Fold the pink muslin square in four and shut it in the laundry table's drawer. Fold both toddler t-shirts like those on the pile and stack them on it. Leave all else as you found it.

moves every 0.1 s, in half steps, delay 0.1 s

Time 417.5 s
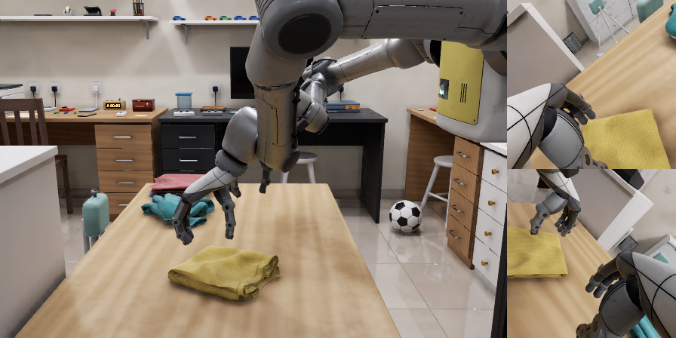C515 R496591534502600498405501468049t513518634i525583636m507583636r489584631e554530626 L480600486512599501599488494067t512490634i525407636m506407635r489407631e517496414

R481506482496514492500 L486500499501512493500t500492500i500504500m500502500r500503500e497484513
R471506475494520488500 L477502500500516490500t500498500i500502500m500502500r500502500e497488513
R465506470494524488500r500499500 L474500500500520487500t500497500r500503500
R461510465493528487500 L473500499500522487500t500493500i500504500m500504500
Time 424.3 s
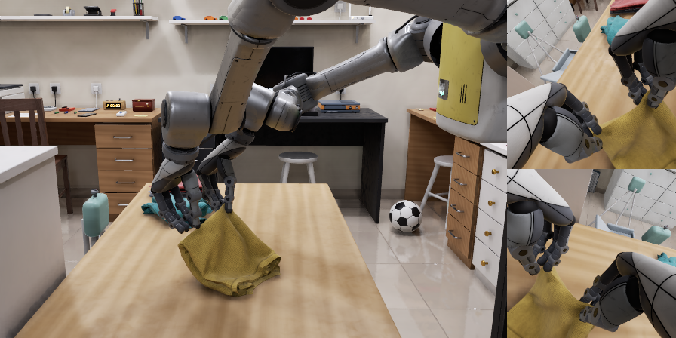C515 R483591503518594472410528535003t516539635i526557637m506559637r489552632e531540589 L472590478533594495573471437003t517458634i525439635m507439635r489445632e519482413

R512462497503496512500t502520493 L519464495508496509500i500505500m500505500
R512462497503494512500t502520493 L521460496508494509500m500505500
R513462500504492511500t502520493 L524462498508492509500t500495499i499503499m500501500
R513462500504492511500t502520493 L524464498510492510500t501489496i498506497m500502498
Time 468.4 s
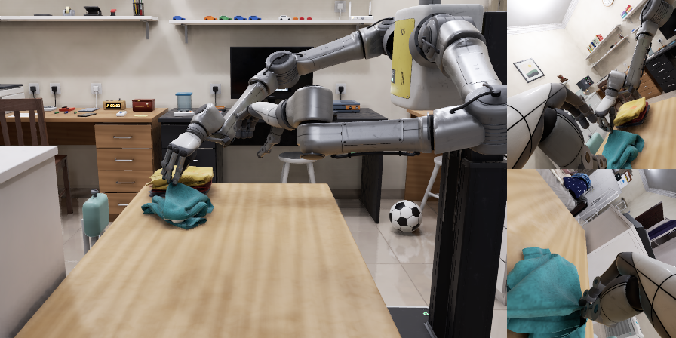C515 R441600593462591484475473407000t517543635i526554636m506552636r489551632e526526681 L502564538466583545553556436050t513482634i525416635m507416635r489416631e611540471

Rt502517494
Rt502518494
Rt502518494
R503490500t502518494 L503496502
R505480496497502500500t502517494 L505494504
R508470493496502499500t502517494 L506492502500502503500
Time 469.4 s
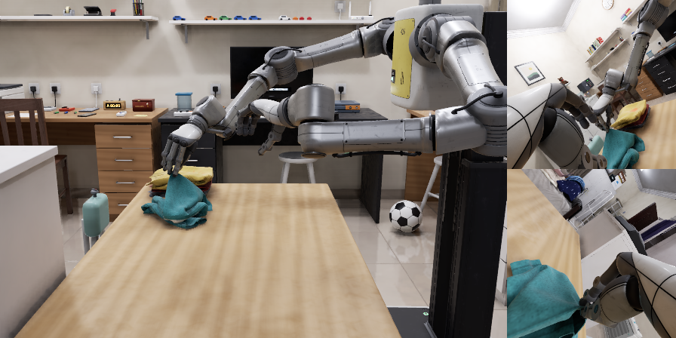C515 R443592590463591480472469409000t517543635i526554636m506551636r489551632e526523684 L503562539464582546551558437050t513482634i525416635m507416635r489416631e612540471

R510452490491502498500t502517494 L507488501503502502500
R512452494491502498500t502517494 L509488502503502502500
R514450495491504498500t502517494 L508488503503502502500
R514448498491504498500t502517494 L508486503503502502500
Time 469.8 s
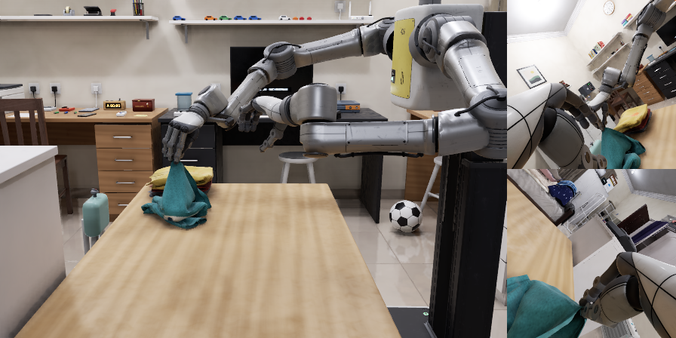C515 R444582588464590476470464411000t517543635i526554636m506551636r489551632e525519687 L504560539464580548549561438050t513482634i525416635m507416635r489416631e614542471

R516450499491504498500t502517494 L509486502503500502500
R517448501491504498500t502517494 L512486501503500502500
R518446499488504499500t502517494 L510486503505502504500
R517442501488506499500t502517494 L508484503505502504500
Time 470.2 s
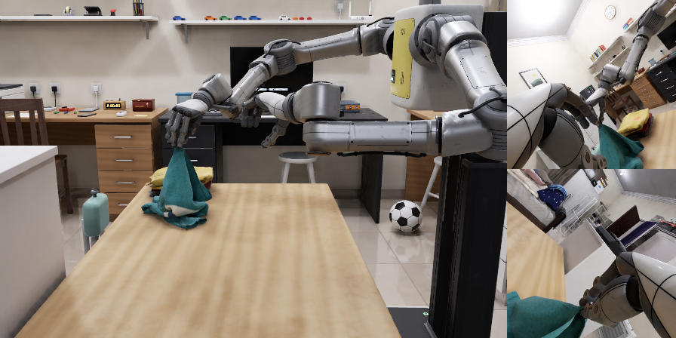C515 R447571587464589471467459415000t517543635i526554636m506551636r489551632e525516693 L506558539462578551548563439050t513482634i525416635m507416635r489416631e615542472

R519444502488506499500t502517494 L508484503503502502500
R520442500488506499500t502517494 L510484503503502502500
R523442500488506499500t502517494 L510486503505502504500
R522438502488508499500t502517494 L509486502505502504500
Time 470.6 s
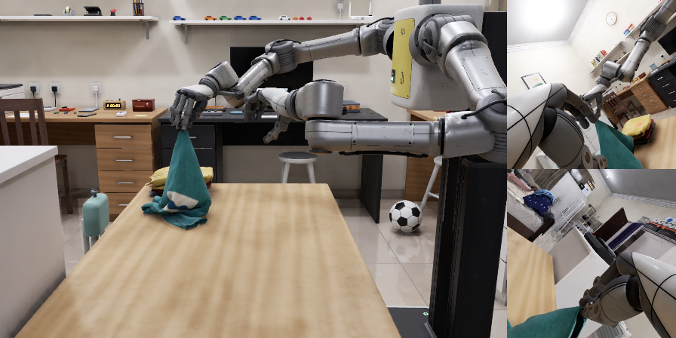C515 R451559587464587466462453420000t517543635i526554636m506551636r489551632e526515699 L507555539461575553545566440050t513482634i525416635m507416635r489416631e616544472

R522438502487508500500t502517494 L509486502503502502500
R522438502487506500500t502517494 L509484502503502502500
R524440501488506499500t502517494 L509484502505502504500
R526440502490506500500t502517494 L509484505505502504500
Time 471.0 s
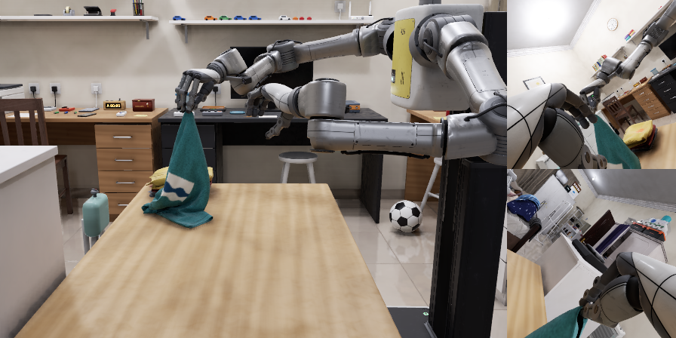C515 R455546587463584460458446427000t517543635i526554636m506551636r489551632e528516704 L508552539461573556543569441050t513482634i525416635m507416635r489416631e618545473

R528442507489508501500t502517494 L509486505503502502500
R529440508488508503500t502517494 L508486503503502502500
R531440512488508503500t502517494 L508486503503502502500
R533436516488506503500t502517494e508502522 L508488503503500502500
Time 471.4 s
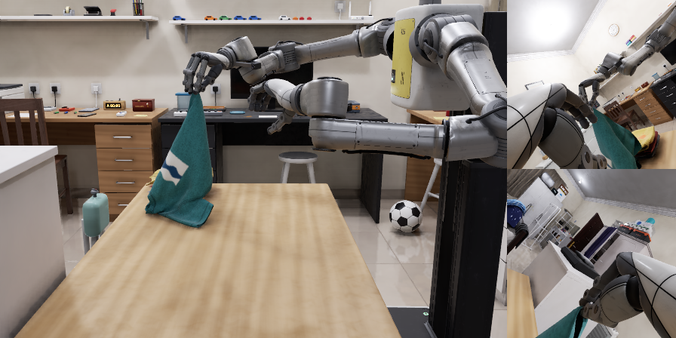C515 R460533588459580456454440434000t517543635i525554636m506551636r489551632e529517709 L510549540460570559541571443050t513482634i525416635m507416635r489416631e619546473

R535436517488506503500t502517494e507496521 L509488505503500502500
R536436518488508503500t502517494e508500522 L509490505503502502500
R537440521488508503500t502517494e508502519 L508490503503502502500
R534442521489508504500t502517494 L506490502503502502500
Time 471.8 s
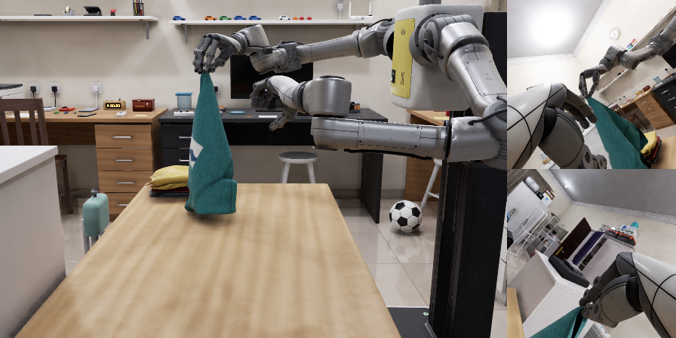C515 R467519592455575451452434443000t517543635i525554636m506551636r489551632e531517714 L511547540459568561539573444050t513482634i525416635m507416635r489416631e620547474

R532444520489506504500t502517494 L506490502
R531450519490506503500t502517494 L506492502502500501500
R531456516492506504500t502517494 L506492502503500502500
R525462514493504502500t502517494 L506492502
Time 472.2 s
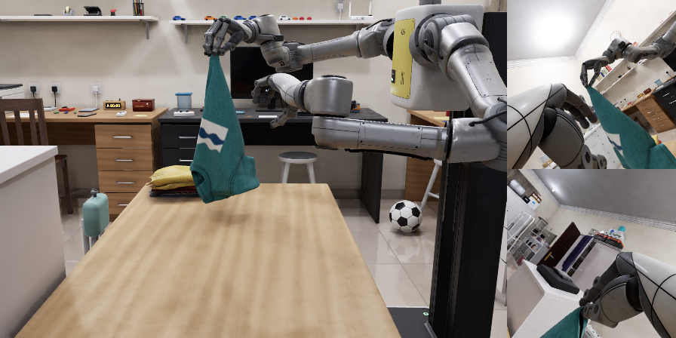C515 R473508596451570448451429450000t517543635i525554636m506551636r489551632e533517718 L512546540459567562538575445050t513482634i525416635m507416635r489416631e620548474

R521470512493504502500t502517494
R514480508t502517494 L503496502
Rt502517494
Rt502517494
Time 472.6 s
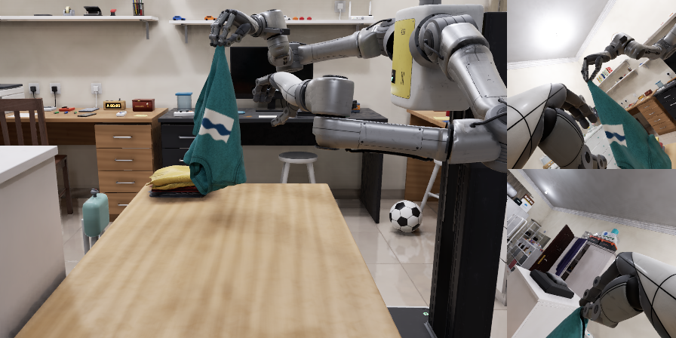C515 R476503598449567447451426454000t517543635i525554636m506551636r489551632e534518719 L512545540458566563537575446050t513482634i525416635m507416635r489416631e621549475

Rt502517494
Rt502517494
Rt502517494
Rt502517494
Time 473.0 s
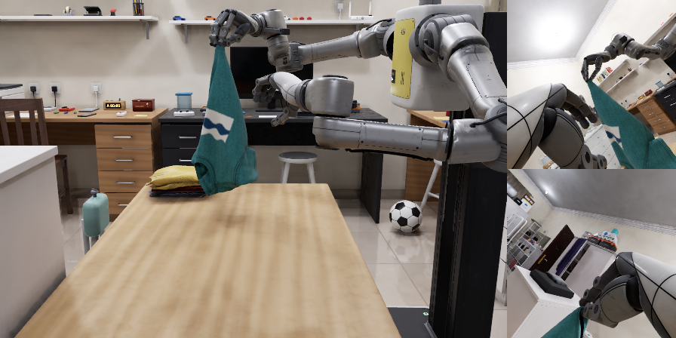C515 R476503597449567447451426454000t517543635i525554636m506551636r489551632e534517719 L512545540458566563538575446050t513482634i525416635m507416635r489416631e621549475

Rt502517494
Rt502517494
Rt502517494
Rt502517494
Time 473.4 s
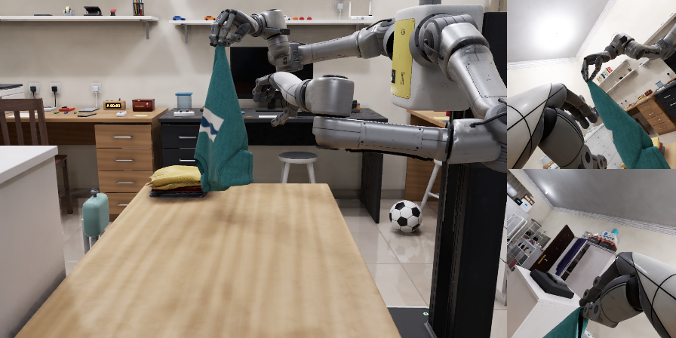C515 R476503597449567447451426454000t517543635i525554636m506551636r489551632e534517719 L512545540458566563537575446050t513482634i525416635m507416635r489416631e621549475

Rt502517494
Rt502517494
Rt502517494
Rt502517494
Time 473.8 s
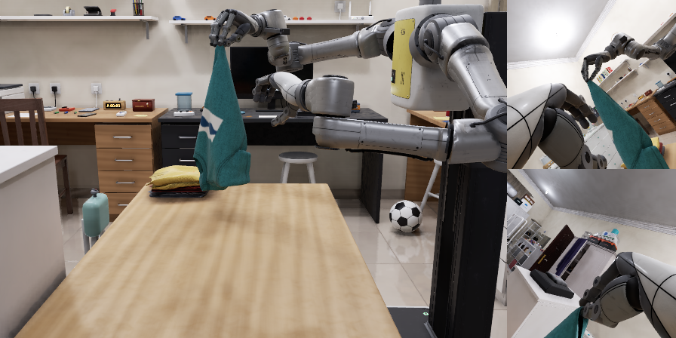C515 R476503597449567447451426454000t517543635i525554636m506551636r489551632e534517719 L512545540458566563537575446050t513482634i525416635m507416635r489416631e621549475

Rt502517494
R503498502t502517494
Rt502517494
Rt502517494
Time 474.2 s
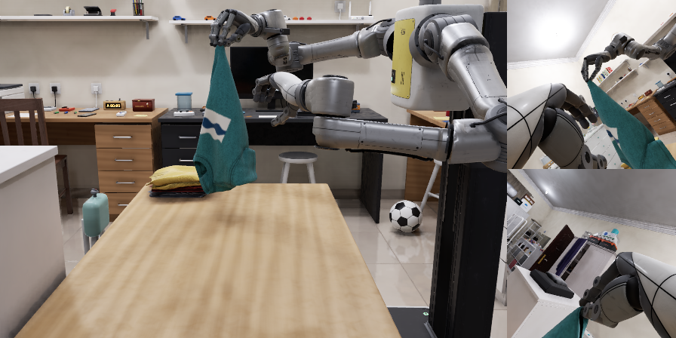C515 R476503597449567447451426454000t517543635i525554636m506551636r489551632e534517719 L512545540458566563537575446050t513482634i525416635m507416635r489416631e621549475

Rt502517494
Rt502517494
Rt502517494
Rt502517494
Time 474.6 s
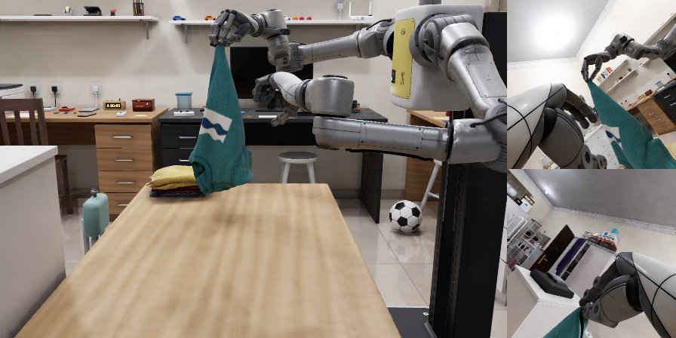C515 R476503597449567447451426454000t517543635i525554636m506551636r489551632e534517719 L512545540458566563537575446050t513482634i525416635m507416635r489416631e621549475

Rt502517494
Rt502517494
Rt502517494
Rt502517494
